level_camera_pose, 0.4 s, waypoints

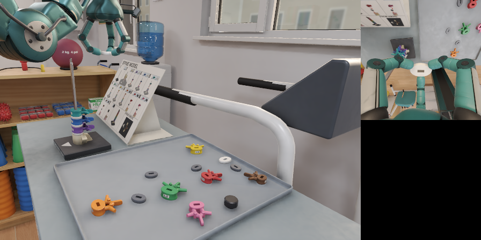R -203 53 721, 0 100 0, 5 0 -100, 34, tips 0 -26 136, 22 13 136, -22 13 136. Base. Camera 1231, 1 31 95, 100 -4 0
R449513430500600500505500400034t500500500i500500500m500500500 B500500500

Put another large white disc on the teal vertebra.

R417517445500600501514501401031t500500499i499498499m501498499
